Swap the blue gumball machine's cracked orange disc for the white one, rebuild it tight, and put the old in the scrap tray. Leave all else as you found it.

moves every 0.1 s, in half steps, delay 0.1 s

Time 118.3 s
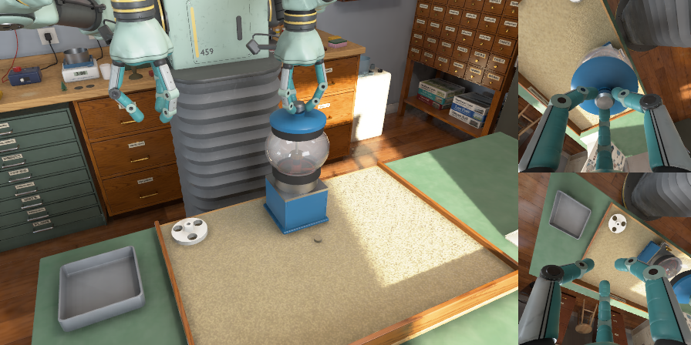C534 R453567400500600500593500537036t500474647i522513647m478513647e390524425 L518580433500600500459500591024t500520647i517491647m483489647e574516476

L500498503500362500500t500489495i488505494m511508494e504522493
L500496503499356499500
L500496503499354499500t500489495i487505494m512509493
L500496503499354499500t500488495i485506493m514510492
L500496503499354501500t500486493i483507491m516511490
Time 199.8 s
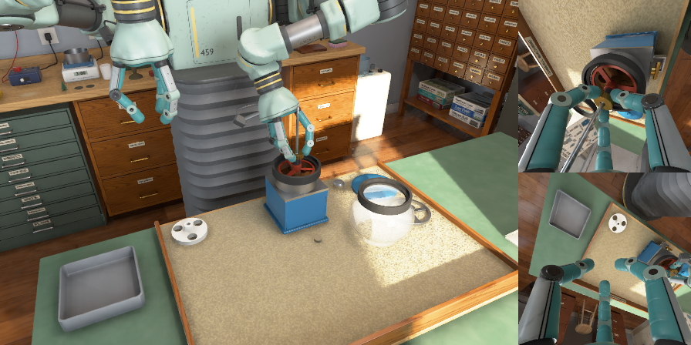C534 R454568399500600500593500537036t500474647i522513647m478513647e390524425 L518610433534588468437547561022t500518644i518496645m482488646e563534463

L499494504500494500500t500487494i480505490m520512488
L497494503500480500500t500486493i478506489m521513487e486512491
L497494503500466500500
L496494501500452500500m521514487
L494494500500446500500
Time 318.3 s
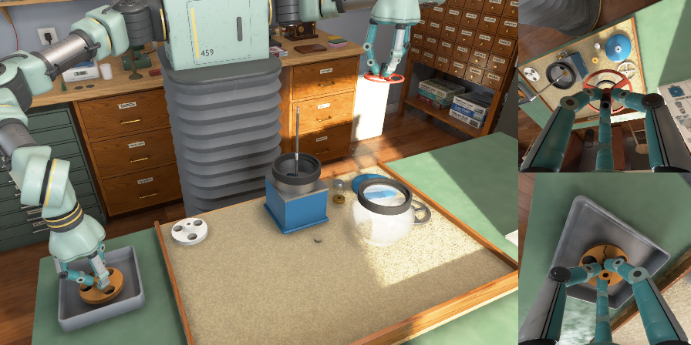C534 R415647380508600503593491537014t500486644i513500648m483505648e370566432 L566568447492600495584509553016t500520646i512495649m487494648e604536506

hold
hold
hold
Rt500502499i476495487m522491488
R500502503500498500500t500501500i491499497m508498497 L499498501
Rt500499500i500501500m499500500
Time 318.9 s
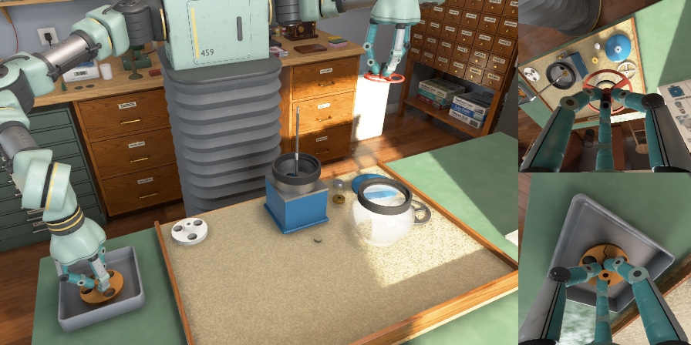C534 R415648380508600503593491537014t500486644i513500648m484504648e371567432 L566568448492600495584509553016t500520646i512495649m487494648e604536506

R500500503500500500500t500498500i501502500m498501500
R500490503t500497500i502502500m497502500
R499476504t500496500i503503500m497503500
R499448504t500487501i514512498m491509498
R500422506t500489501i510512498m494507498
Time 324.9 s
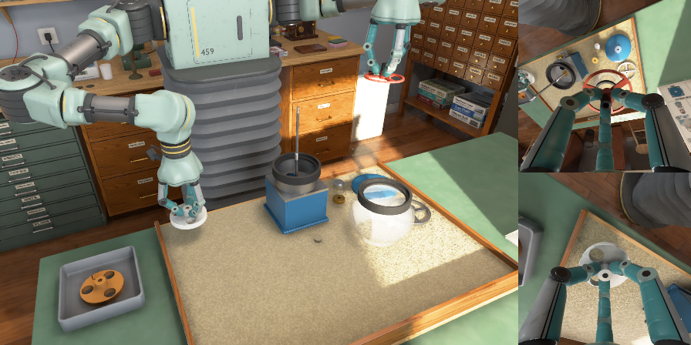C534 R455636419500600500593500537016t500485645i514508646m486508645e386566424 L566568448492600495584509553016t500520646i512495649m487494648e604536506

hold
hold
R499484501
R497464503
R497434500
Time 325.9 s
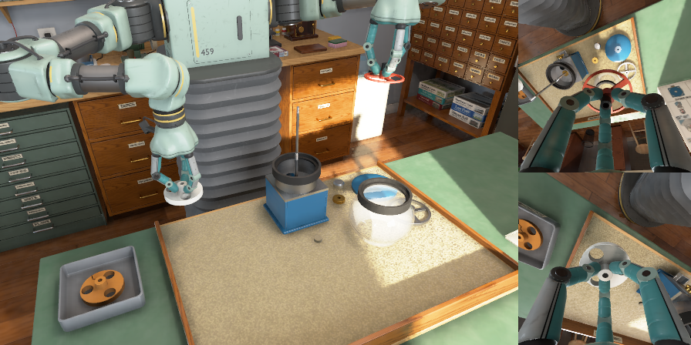C534 R455616418500600500593500537016t500485645i514508646m486508645e385555423 L566568448492600495584509553016t500520646i512495649m487494648e604536506

R513350507
R520352509
R532354510
R544358513
R563366517
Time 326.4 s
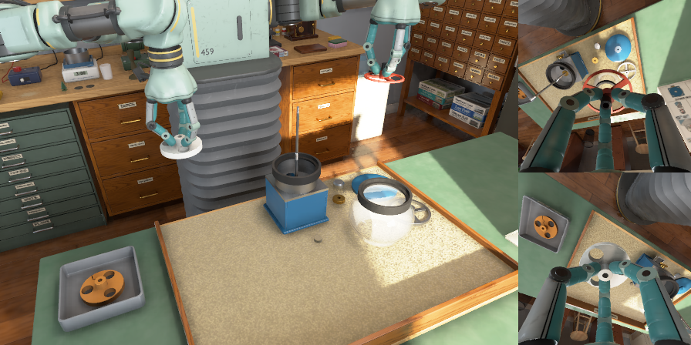C534 R459588419500600500593500537016t500485645i514508646m486508645e388538423 L566568448492600495584509553016t500520646i512495649m487494648e604536506

R580380523
R603404526
R618428530
R631458532 Lt499493497i480505490m521509488
R637482535
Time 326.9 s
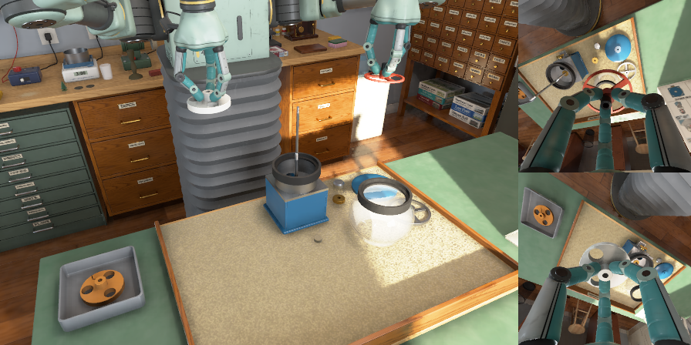C534 R476568423500600500593500537016t500485645i514508646m486508645e405523422 L566568448492600495584509553016t500520646i512495649m487494648e604536506

R639496535
R639502535
R638502536
R632502536
R613508533
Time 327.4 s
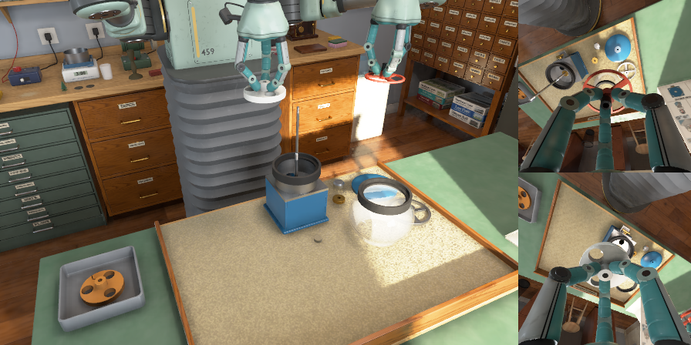C534 R504567429499600501593500537016t500485645i514508646m487508645e432520423 L566568448492600495584509553016t500520646i512495649m487494648e604536506

R586516525
R551522515
R524524507
R506522503
R500518503
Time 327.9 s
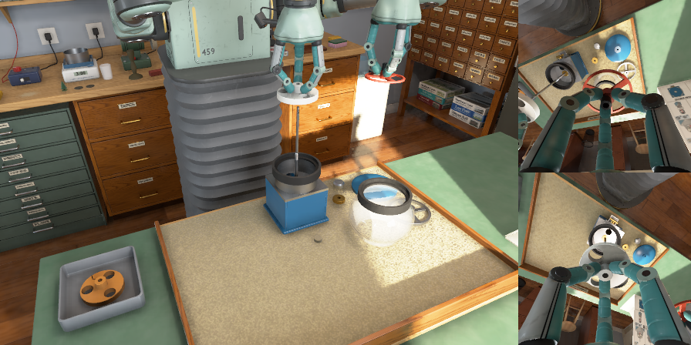C534 R518571433500600500593500537016t500485645i514508646m487508645e448522427 L566568448492600495584509553016t500520646i512495649m487494648e604536506

hold
hold
hold
hold
Rt500510495i486492491
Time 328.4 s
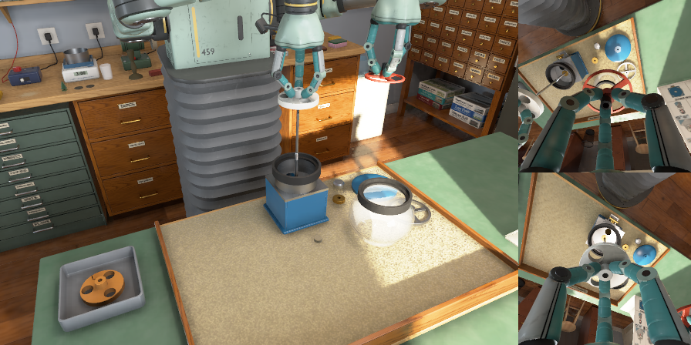C534 R518573433500600500593500537016t500485645i514508646m487508645e449524426 L566568448492600495584509553016t500520646i512495649m487494648e604536506

hold
hold
hold
R494498503
Lt499493497m520510488
hold
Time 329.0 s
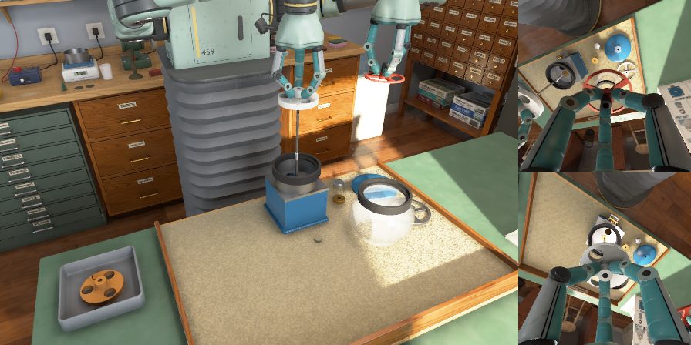C534 R518573433500600500593500537016t500485645i514508645m487508645e449524426 L566568448492600495584509553016t500520646i512495649m487494648e604536506

R496496501
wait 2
R497502500
R499506501
R499512499
R500514500
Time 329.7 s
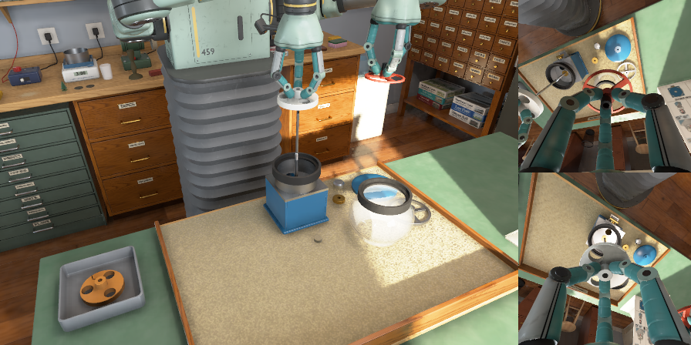C534 R518573433500600500593500537016t500485645i514508645m487508645e448524426 L566568448492600495584509553016t500520646i512495649m487494648e604536506

R497514500
R499514501
hold
hold
hold
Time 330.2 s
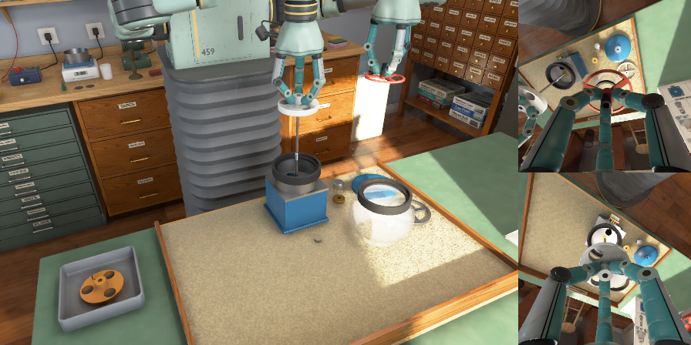C534 R518576432500600500593500537016t500485645i514508645m487508645e449526425 L566568448492600495584509553016t500520646i512495649m487494648e604536506

hold
R496508501t500513493i483491489m517490489
R496518501t500517491i478488486m521488486
R497538503t500517490i478488485m522487485
R497552503
R497564503
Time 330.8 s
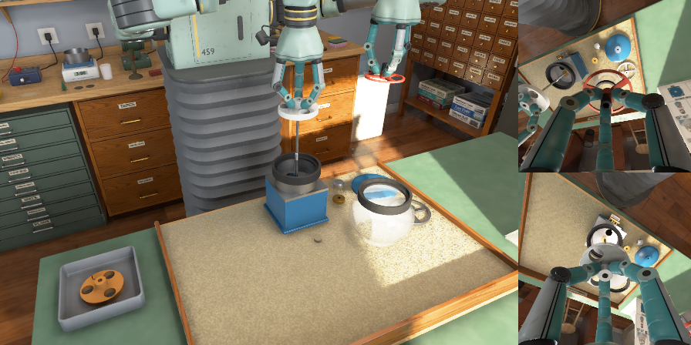C534 R518579432500600500593500537015t500485645i514508645m487507645e449528425 L566568448492600495584509553016t500520646i512495649m487494648e604536506

R497570503
R496572501
R496568501
R496556501
R496540501
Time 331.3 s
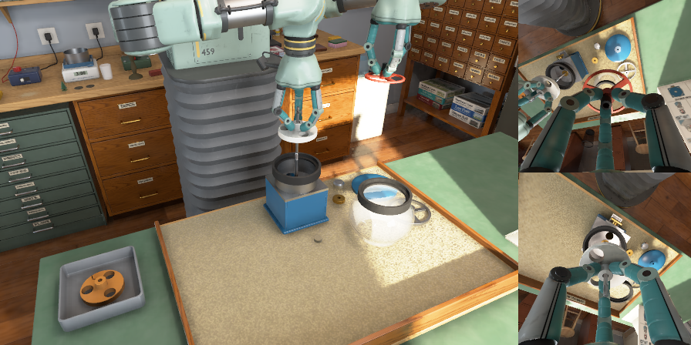C534 R518593432500600500593500537015t500485645i514508645m487507645e449538423 L566568448492600495584509553016t500520646i512495649m487494648e604536506

R496524501
hold
hold
hold
hold
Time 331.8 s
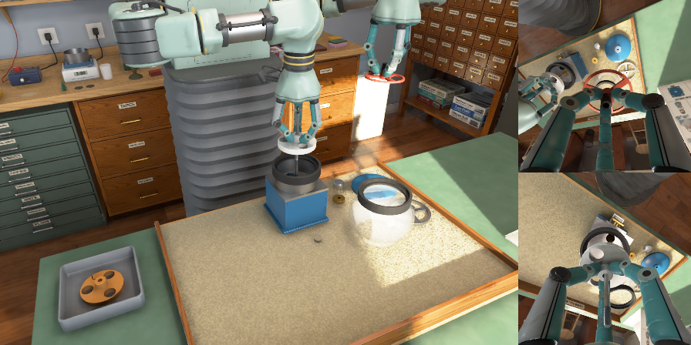C534 R518599432500600500593500537015t500485645i514508645m487507645e448542422 L566568448492600495584509553016t500520646i512495649m487494648e604536506

Rt500500498i478487485
Rt500488501i486492492m515492492
Rt500481505
Rt500481504i485494492m515495492
Rt500481503m515497492
Rt500480502
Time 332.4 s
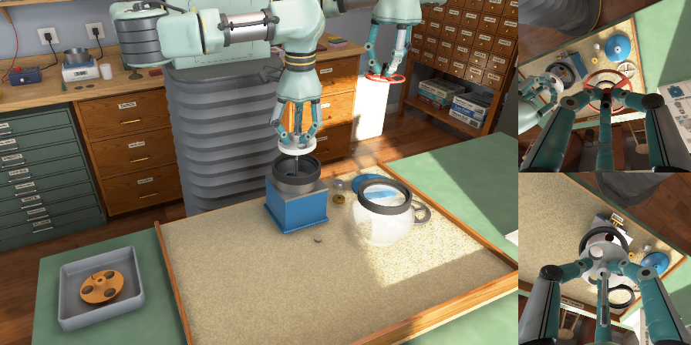C534 R519598433500600500593500537025t500469648i514506645m487504645e449542422 L566568448492600495584509553016t500520646i512495649m487494648e604536506

Rt500480501
Rt500480499
Rt500480497
Rt500480496
hold
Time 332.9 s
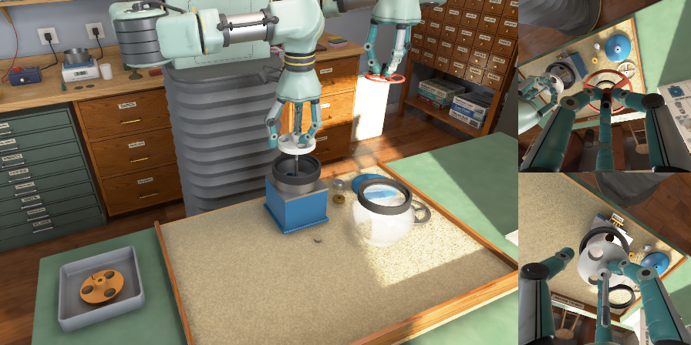C534 R519599432500600500593500537045t500439649i514506645m487505645e448542422 L566568448492600495584509553016t500520646i512495649m487494648e604536506

hold
hold
R492498500501500496500t500496500
R492498500503500492500i490496495m510498495
R490500498506500483500t500496499
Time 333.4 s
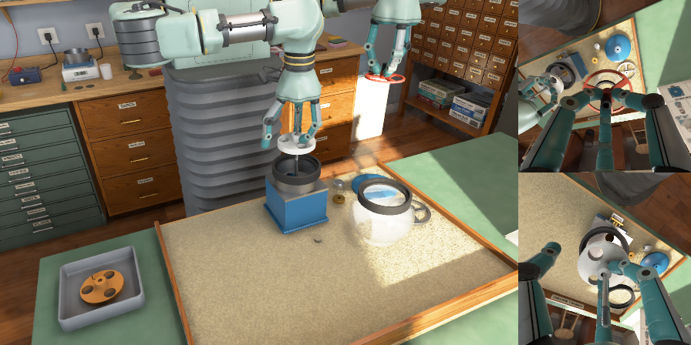C534 R519599432501600501593499537055t500423646i514506645m487505645e448542422 L566568448492600495584509553016t500520646i512495649m487494648e604536506

R490502498509500478500t500495499
R490506498510500473500m510497495
R490508498512500472500t500496499
R490508498512500472500
R493508498512500472500
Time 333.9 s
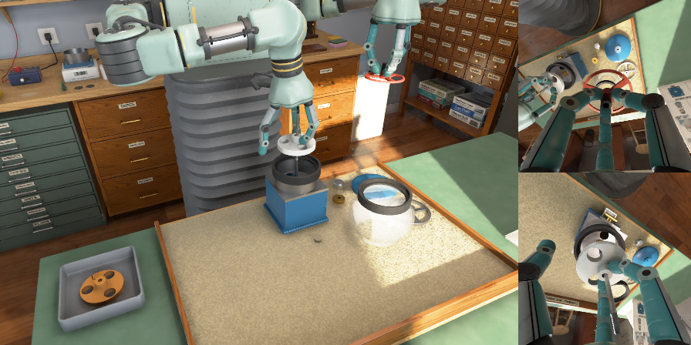C534 R518600432516598506591483537060t500417645i514507645m487506645e440548419 L566568448492600495584509553016t500520646i512495649m487494648e604536506

R492512500512502469500
R490516498513502465500
R487516498515500463500
R487516498515500463500
R489514497513500468500
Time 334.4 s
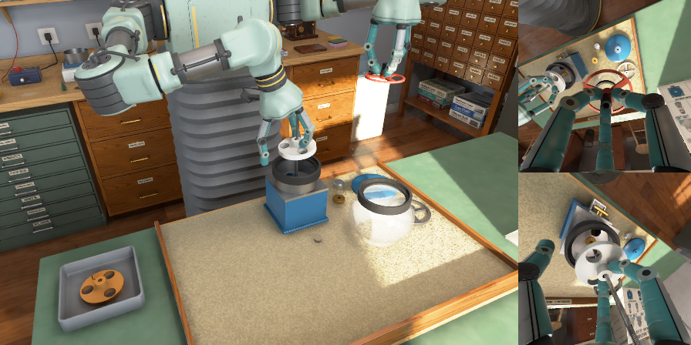C534 R518602432537592514585461534061t500416644i514507645m486506645e429561418 L566568448492600495584509553016t500520646i512495649m487494648e604536506

R490516498510500473500
R490526498
R490538498504500490500
R492544497
R493542498
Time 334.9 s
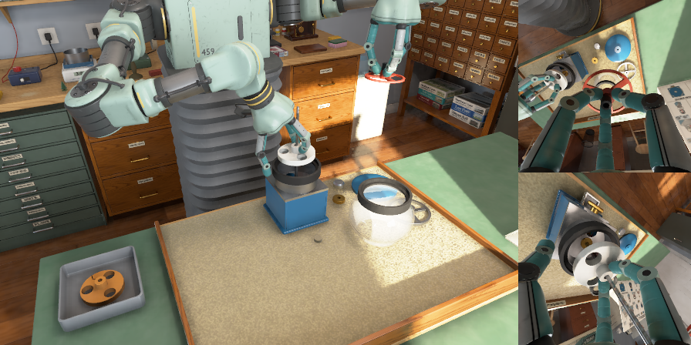C534 R518607432549585520579447532061t500416644i514507645m486507645e421572420 L566568448492600495584509553016t500520646i512495649m487494648e604536506

R494534497
R493528498
R494524497
R493522498
R493516498
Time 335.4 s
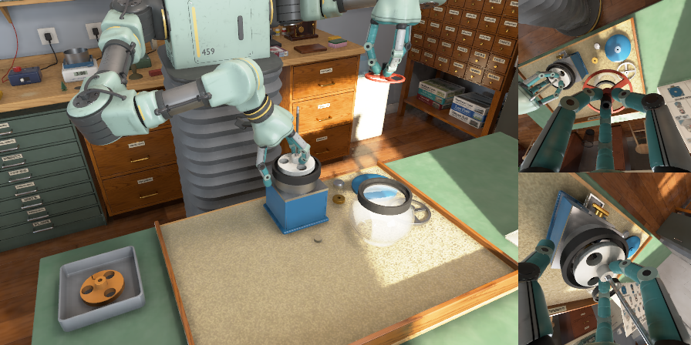C534 R518613432550585520578447532061t500416644i515508645m487507645e420577421 L566568448492600495584509553016t500520646i512495649m487494648e604536506

hold
hold
hold
hold
R493512498
R494524500
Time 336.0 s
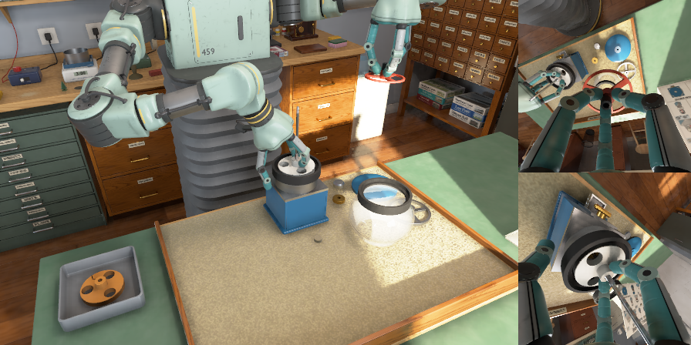C534 R518615432550585520578447532061t500416644i515508645m487507645e419578421 L566568448492600495584509553016t500520646i512495649m487494648e604536506

R494530500
R494530500 Lt499492497m521508488
R494526500
R494522500
R494514500
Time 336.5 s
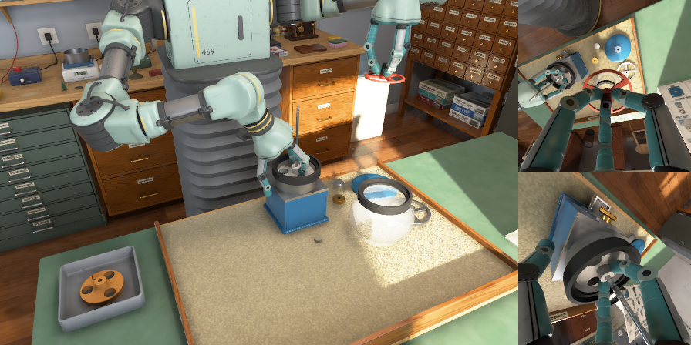C534 R518620432549585520578447532061t500416644i515508645m487507645e419581422 L566568448492600495584509553016t500520646i512495649m487494648e604536506

hold
hold
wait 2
Rt500497499i504502499m496502499
hold
Ri504502499
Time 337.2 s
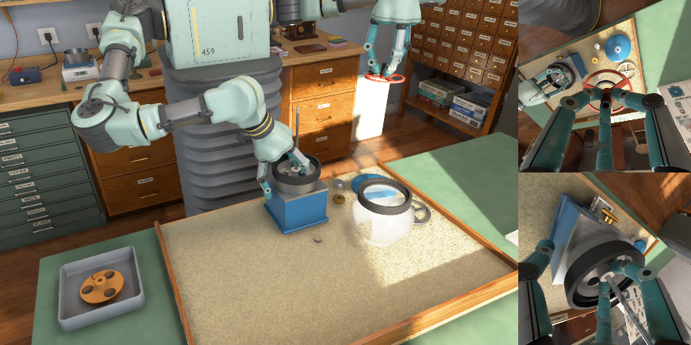C534 R518622432549585520578447532063t500416644i515508645m486507645e419583423 L566568448492600495584509553016t500520646i512495649m487494648e604536506

R496498501t500497499i504503499m496502499
Ri503502501m495503501
Rt500497500i501501502m496503502
Rt500497499i499500501m499501502
Rt500496498i499500501
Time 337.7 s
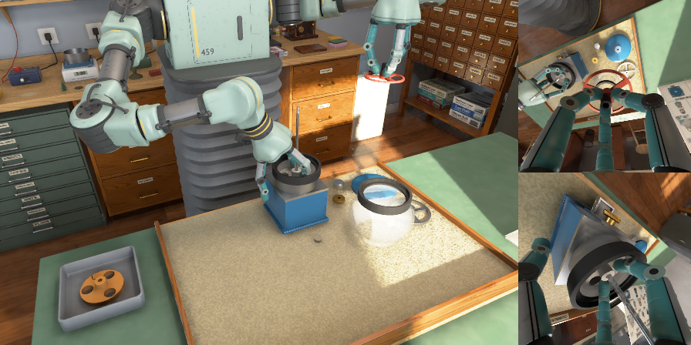C534 R518622432549585520579447532075t500411643i521512645m480511645e419583423 L566568448492600495584509553016t500520646i512495649m487494648e604536506

Rt500494497m501500501
Rt500496498
Rt500497499
Rt500497498
Rt500497498
Rt500496498
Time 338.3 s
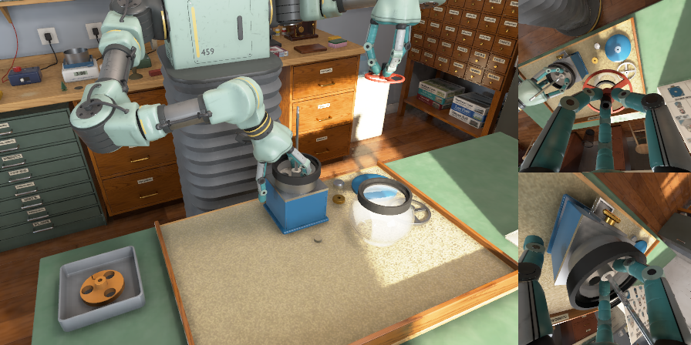C534 R518622432549585520579447532079t500404640i520511646m480511646e419583423 L566568448492600495584509553016t500520646i512495649m487494648e604536506

R497496503t500498499
R497486503t500498499 L497496500
R497470503t500498499
R497442503 Lt499492497m520509489
R499414501 L497496500500498500500
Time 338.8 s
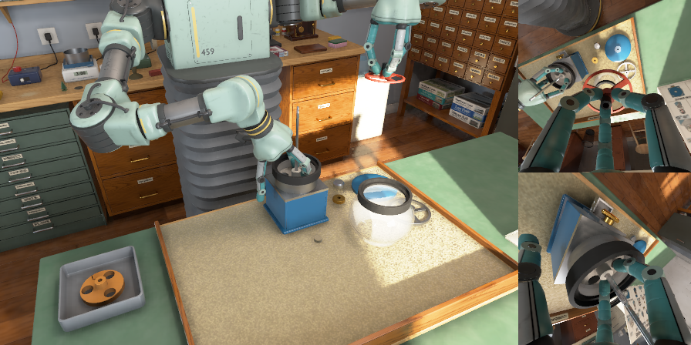C534 R518621432549585520579447532082t500399637i520511646m480511646e419582422 L566568448492600495584509553016t500520646i512495649m487494648e604536506

R499386501t500501500
R497366503 Lt499493497m521510488
R499354504
R497348503t500499499
R499350504t500499500
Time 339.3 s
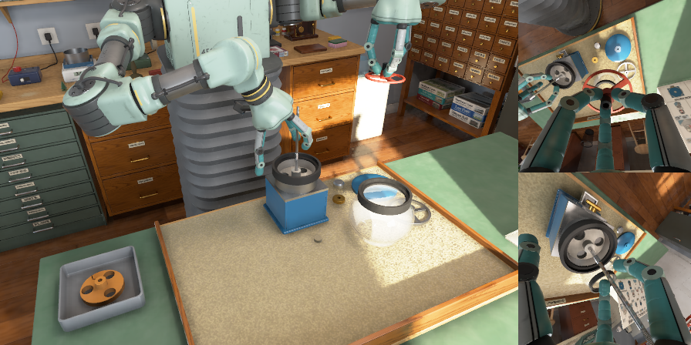C534 R518601432549585520579447532082t500399637i520511646m480511646e421570419 L566568447492600495584509553016t500520646i512495649m487494648e604536506

R496360504
R491382503
R482406498499500504500t500501501
R456434484496500510500 L497496503500502500500
R427454468494500517500 L496498501
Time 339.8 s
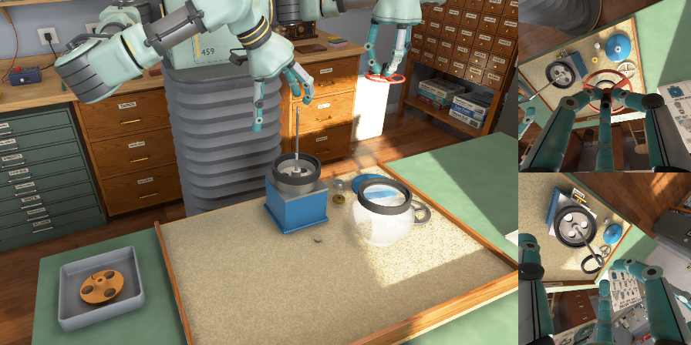C534 R517576432549585520579447532083t500398637i520511646m480511646e423553417 L566568447492600495584509554016t500520646i512495649m487494648e604536506

R399472450491500522500t500501500 L489498500
R379480439490500527500 L480500497
R371486433487500529500t500500499 L465500492
R367488431488500531500t500498499 L452500488501500499500
R368490433487500532500t500499499 L435498482
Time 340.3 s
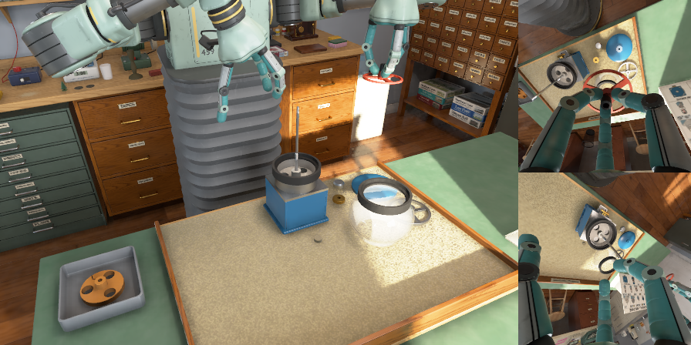C534 R499570423537592514585461534082t500400637i520512646m480511646e412541418 L564568447492600495584509553016t500520646i512495649m487494648e603536505

R368490436487500532500t500499499 L421496476
R368490436487500532500t500501500 L404496470500500497500
R367490437487500532500t500499500 L393496467
R371490438488500531500t500501501 L383498466
R381490443490500530500t500499500 L380498466501500499500
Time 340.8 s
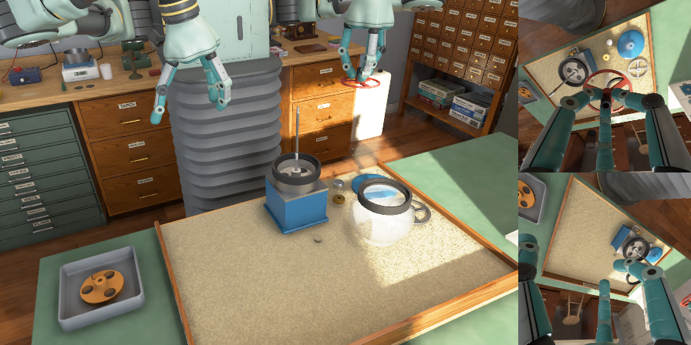C534 R474569410517598506591482537083t500398636i520512646m480511646e398530422 L549568442493600496585508553016t500520646i512495649m487494648e596536493

R402492453491500525500t500501500 L383500466
R424494465493500518500 L389502466501500499500
R452496479494500511500 L401504470
Rt500499499 L414504475
Rt500500501 L432508482
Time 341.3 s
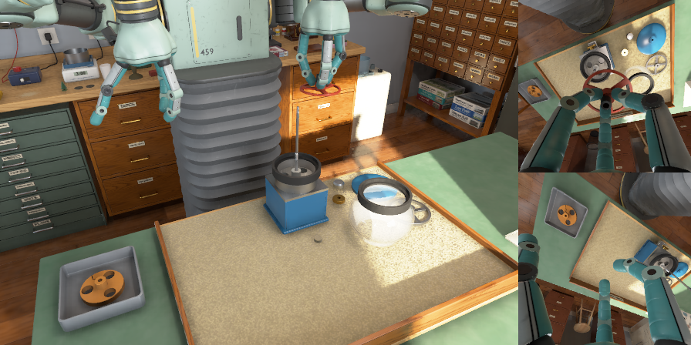C534 R454568400502600501593498537082t500399637i520512646m480511646e390523426 L527569435495600497585506553016t500520646i512495649m487494648e582535477

L449512488500500500500
Rt500500501 L469518494
Rt500501500 L484518498
Rt500501500 L496518501
L501514504
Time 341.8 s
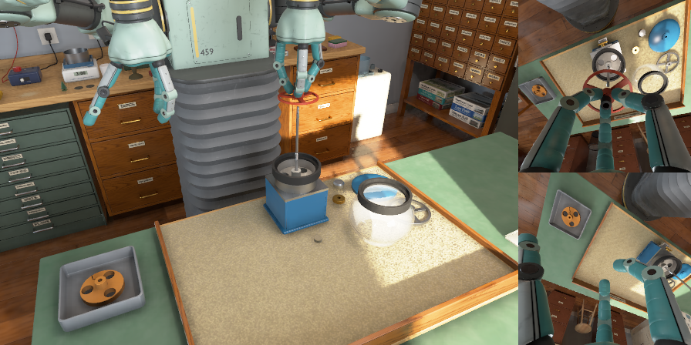C534 R453568400500600500593500537082t500399637i520512646m480511646e389523426 L517571432495600497585506553016t500520646i512495649m487494648e575537470

Rt500499499 L501510504
hold
Rt500499500
hold
Rt500499500
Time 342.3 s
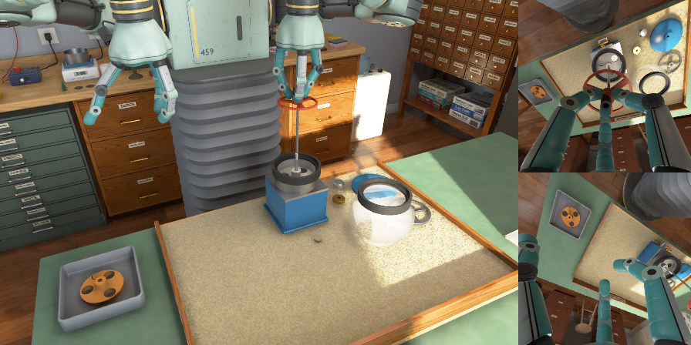C534 R453568400500600500593500537083t500399636i520512646m480511646e389523426 L517574432495600497585506553016t500520646i512495649m487494648e575538470

Rt500501500
hold
hold
R503498503t500499499 L504498504
R504498504t500499500
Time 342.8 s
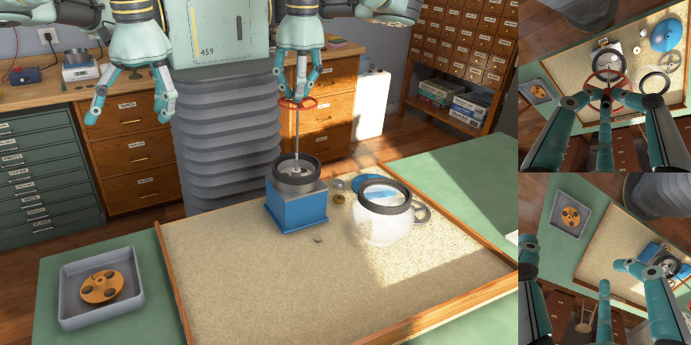C534 R453568400500600500593500537082t500399637i520512646m480511646e389523426 L517574432495600497585506553016t500520646i512495649m487494648e575538470

L504498504
R504496504
hold
Rt500501500
hold
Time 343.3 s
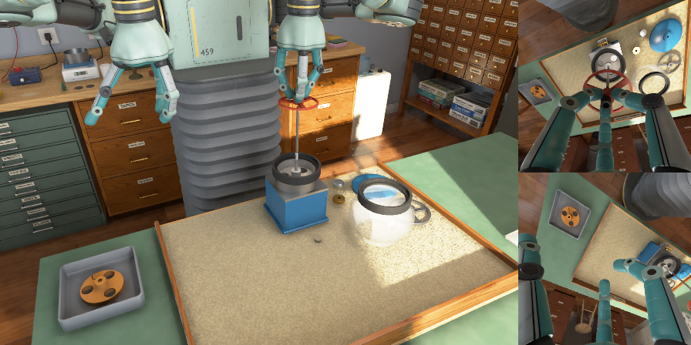C534 R454568400500600500593500537083t500398637i520512646m480511646e390523426 L518574432495600497585506553016t500520646i512495649m487494648e576538470

hold
Rt500499499 L501500504
Rt500499500 L500506506
L501510507
L501512507
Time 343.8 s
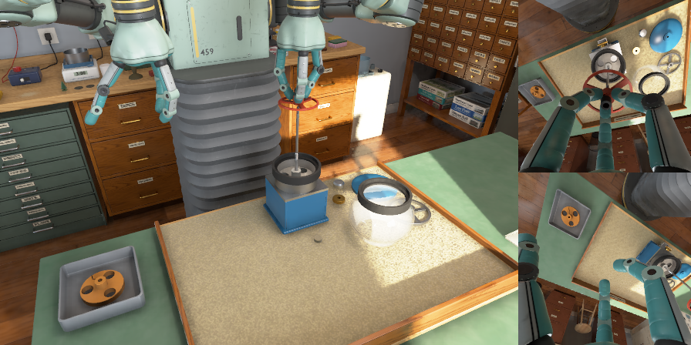C534 R454568400500600500593500537083t500398636i520512646m480511646e390523426 L518574432495600497585506553016t500520646i512495649m487494648e576539470

L503512506
Rt500501500 L501512504
hold
L500504503
Rt500499499
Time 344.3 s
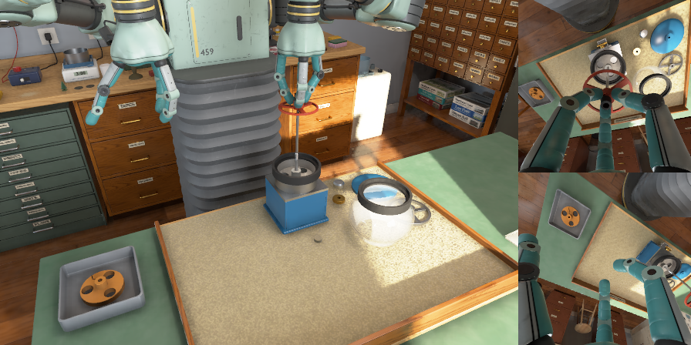C534 R454568400500600500593500537082t500399637i520512646m480511646e390523426 L518577432495600497585506553016t500520646i512495649m487494648e576541470

Rt500499500
hold
hold
Rt500501501 L500506503
L500516503
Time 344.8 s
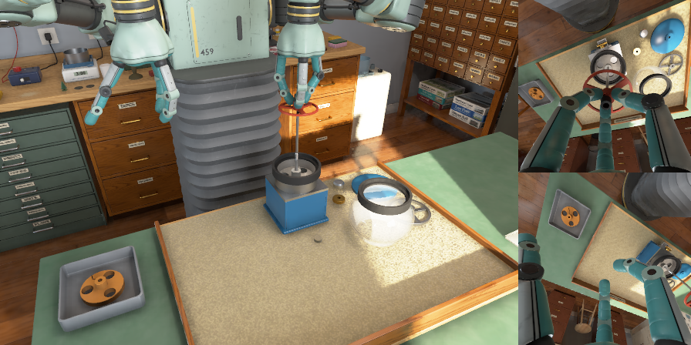C534 R454568400500600500593500537083t500398637i520512646m480511646e390523426 L518577432495600497585506553016t500520646i512495649m487494648e576541470

L500524503
Rt500501500 L500528503
L501528504
Rt500500499 L501528504
Rt500498499
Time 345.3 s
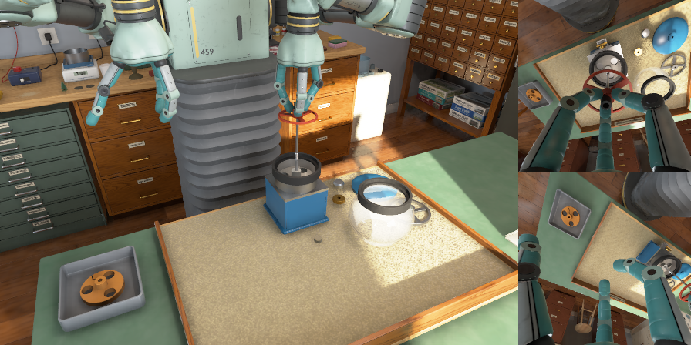C534 R454568400500600500593500537082t500400637i520512646m480511646e390523426 L518582432495600497585506553016t500520646i512495649m487494648e577544470

Rt500499499 L500510503
Rt500499500
hold
hold
Rt500502501 L500506503t499490496i478506488m524512485
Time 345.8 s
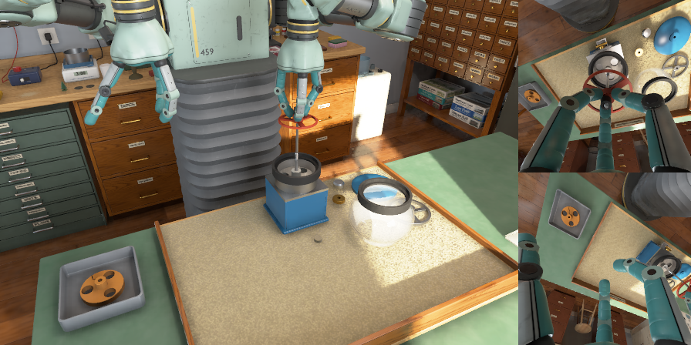C534 R454568400500600500593500537083t500398636i520512646m480511646e390523426 L518584433495600497585506553016t500520646i512495649m487494648e577547470

L501516501500500497500t499488494i475507485m526513482
Rt500501500 L501532501501500496500t499488494
Rt500498499 L500546503503500494500t499488495
L499556504503500494500t499488495i475508485
L497558503503500494500
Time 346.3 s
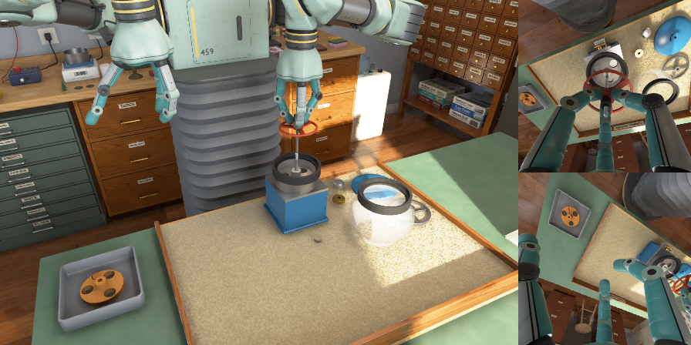C534 R454568400500600500593500537083t500398637i520512646m480511646e390523426 L518590432497600498585503553015t500520646i512495649m487494648e577549470

Rt500502501 L499550504
Rt500502501 L499536504503500497500
Rt500501500 L500520503
Rt500499499
Rt500498499
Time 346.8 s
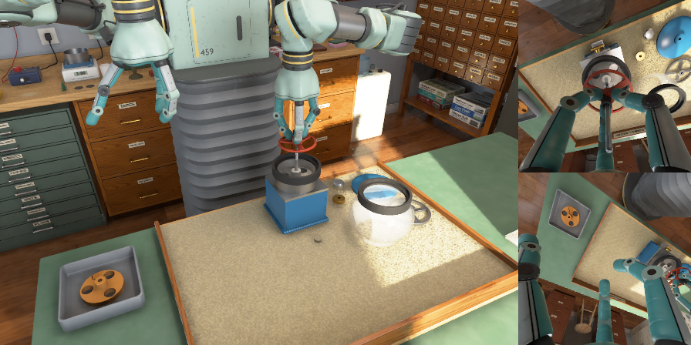C534 R454568400500600500593500537082t500400637i520512646m480511646e390523426 L518598433499600500585500553015t500520646i512496649m487494648e576554469

hold
hold
Rt500501500 Lt500511500i483505491m517509490
Rt500501501 Lt500519504
L501498504t500519504m517508491
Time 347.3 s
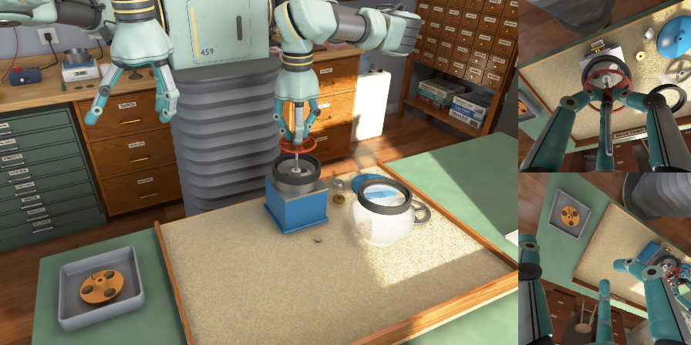C534 R454568400500600500593500537083t500398636i520512646m480511646e390523426 L517598432499600500585500553018t500524646i512496648m487495647e576554469

Lt500519502m517507491
Rt500501500 Lt500520501i490507494m514506492
Rt500501500 Lt500520499i490508494
Lt500520498i491508494
Rt500499499 Lt500520496m514506492
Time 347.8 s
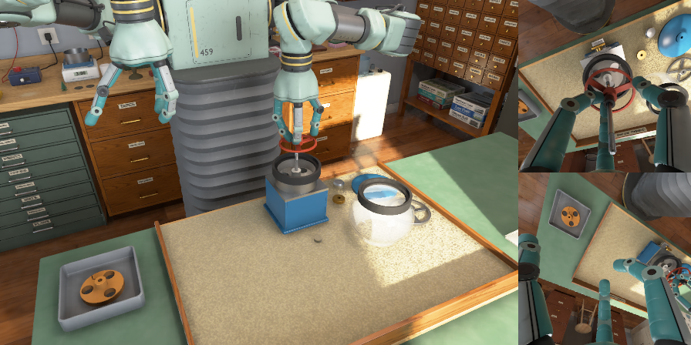C534 R453568400501600500593499537082t500400637i520512646m480511646e390523426 L517599432499600500585501553035t500557649i507495647m490496646e575554469

Lt500516497
Rt500499500
hold
hold
L506498509497500503500t500505499
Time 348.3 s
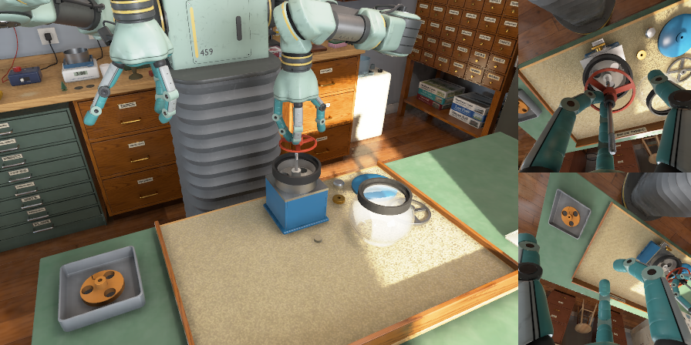C534 R453568400501600500593499537083t500398636i520512646m480511646e390523426 L517599432499600500585501553048t500575646i508495647m490496646e575554469

Rt500501500 L507498510496500507500i492506495m511505494
L510500510491500514500
L511502511487500521500t500504499e533548532
Rt500499499 L513504510484500527500e539560540
Rt500499500 L514506512483498528500t500503500e537568544
